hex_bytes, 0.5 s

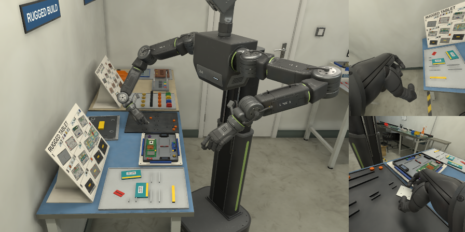R -146 828 1510, 45 86 25, 49 0 -87, 15, tips 14 19 91, 15 57 92, 6 37 56, -8 35 50, -18 34 45. L 153 566 862, -17 95 26, 84 0 54, 30, tips 13 -10 91, 13 -69 92, 5 -37 62, -8 -33 56, -18 -32 49. Base. Camera 875, 1 46 89, 100 -3 0

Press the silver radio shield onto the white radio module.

7AB9D67D152981AC9EDBF800800800800800800800800800800800800800800800800800800800800800A0E800800800800800800800800800800800800800800800800800800
